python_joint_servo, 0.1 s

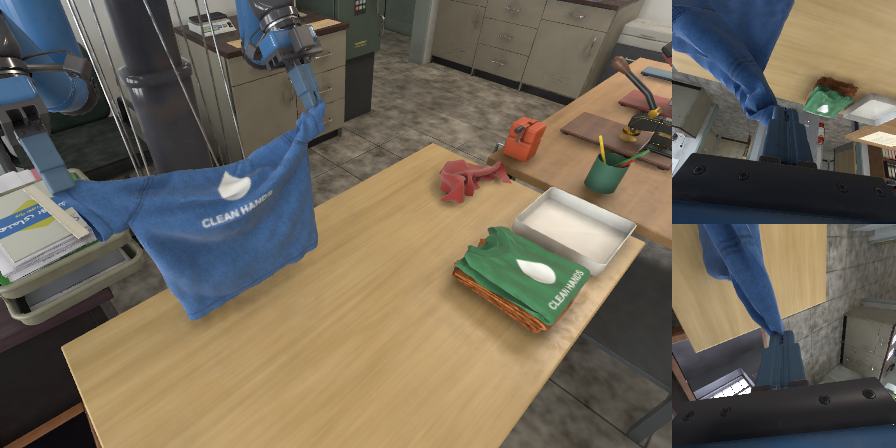R joints 18 -6 141 14 -98 70, 456 -283 356, 62 5 -78, 77 13 62, 3. L joints -23 -6 141 -16 -100 25, 443 123 354, 60 3 -80, -14 99 -7, 3. Torso joints 836. Base. Camera 998 -245 650, -59 45 -66, 60 80 0
right.servo_j([0.319, -0.111, 2.453, 0.247, -1.707, 1.219])
right.gripper.move(0.003)
left.servo_j([-0.407, -0.107, 2.459, -0.271, -1.753, 0.435])
left.gripper.move(0.003)
torso.move(0.836)
base.move(0.000, 0.000, 0.000)

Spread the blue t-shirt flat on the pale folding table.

right.servo_j([0.312, -0.101, 2.453, 0.252, -1.685, 1.239])
right.gripper.move(0.004)
left.servo_j([-0.390, -0.110, 2.474, -0.272, -1.736, 0.570])
left.gripper.move(0.000)
